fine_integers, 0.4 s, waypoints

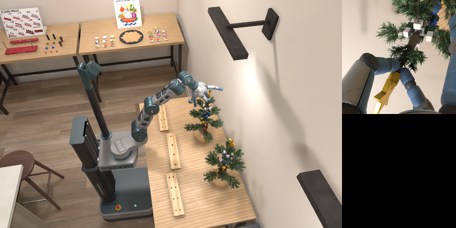R 696 112 468, 63 5 -78, -5 100 2, 4, tips 0 -11 156, 105 0 152, 0 11 157, -104 0 152. Base. Camera 340 -978 1665, 6 63 -77, 99 -11 -1
69610,11174,46784,-543,24611,488,374,0,-1135,15649,10451,0,15206,0,1139,15730,-10366,0,15231,0,0,0

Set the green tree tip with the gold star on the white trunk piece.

69469,11205,46188,-545,24595,464,0,0,-771,15461,10432,0,15248,0,480,15369,-10342,0,15270,-3,0,1
